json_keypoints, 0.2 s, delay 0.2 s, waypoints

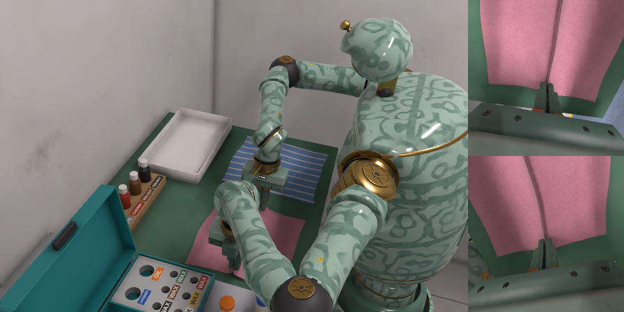R 361 116 29, -1 7 -100, 100 7 -1, 2. L 344 329 29, 0 -7 -100, -100 -6 0, 2. Base. Camera 93 1004 869, 30 -75 -60, -91 -40 5
{"right": {"points": [362.4, 107.9, 148.3, 350.0, 115.4, 28.6, 372.3, 117.0, 28.5]}, "left": {"points": [344.4, 337.4, 148.3, 333.3, 328.0, 28.7, 355.5, 329.3, 28.6]}, "base": [0.0, 0.0, 0.000]}

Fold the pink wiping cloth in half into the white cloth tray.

{"right": {"points": [363.0, 107.2, 228.2, 349.6, 115.4, 108.7, 372.7, 117.1, 108.5]}, "left": {"points": [344.3, 337.4, 228.3, 332.9, 327.9, 108.7, 355.9, 329.4, 108.6]}, "base": [0.1, 0.0, 0.000]}
